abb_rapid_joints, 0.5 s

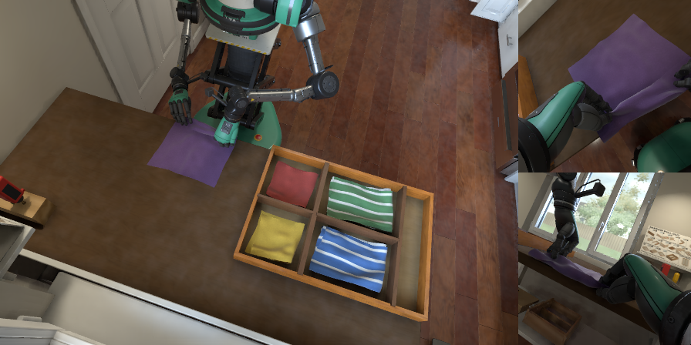R joints -22 12 -11 116 -47 15 63, 428 -74 745, 66 49 -57, 60 12 80, 0, tips 14 34 126, 22 48 125, 3 51 127, -13 49 123, -27 49 109. L joints 48 38 -52 111 43 -84 50, 465 84 757, -32 -10 -94, -94 13 31, 0, tips 15 -37 125, 22 -51 126, 3 -49 126, -12 -47 122, -27 -49 109. Torso joints 190. Base. Camera 1098 355 1764, -47 -8 -88, -30 95 7
T_ROB_R: MoveAbsJ [-21.7,12.2,-11.2,116.3,-47.3,15.1,62.9], vmax, fine, tool0;
T_ROB_R: g_MoveTo 0.0;
T_ROB_R: Set_thumb [14.1,34.3,125.8];
T_ROB_R: Set_index [22.0,47.5,124.8];
T_ROB_R: Set_middle [2.8,50.8,127.3];
T_ROB_R: Set_ring [-12.7,48.8,122.6];
T_ROB_R: Set_little [-27.3,49.2,109.3];
T_ROB_L: MoveAbsJ [47.8,38.3,-51.6,111.4,43.4,-84.2,50.4], vmax, fine, tool0;
T_ROB_L: g_MoveTo 0.0;
T_ROB_L: Set_thumb [15.1,-37.5,125.0];
T_ROB_L: Set_index [21.7,-50.6,125.7];
T_ROB_L: Set_middle [3.3,-48.5,126.0];
T_ROB_L: Set_ring [-12.3,-46.7,121.9];
T_ROB_L: Set_little [-27.4,-48.9,109.4];
Set_torso [189.6];
Set_base [0.0,0.0,0.0];

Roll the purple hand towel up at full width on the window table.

T_ROB_R: MoveAbsJ [-21.5,12.2,-11.2,116.0,-47.3,15.1,63.0], vmax, fine, tool0;
T_ROB_R: Set_thumb [16.1,48.6,121.9];
T_ROB_R: Set_index [20.6,41.7,122.8];
T_ROB_R: Set_middle [4.0,44.1,123.4];
T_ROB_R: Set_ring [-12.4,47.9,121.9];
T_ROB_R: Set_little [-27.1,50.0,109.3];
T_ROB_L: MoveAbsJ [47.1,39.1,-51.5,112.9,41.7,-82.6,50.9], vmax, fine, tool0;
T_ROB_L: g_MoveTo 15.0;
T_ROB_L: Set_thumb [15.2,-27.1,124.4];
T_ROB_L: Set_index [21.8,-66.2,126.7];
T_ROB_L: Set_middle [3.4,-65.8,126.9];
T_ROB_L: Set_ring [-13.9,-69.0,123.9];
T_ROB_L: Set_little [-30.0,-67.2,110.9];
Set_base [-0.2,0.0,0.0];
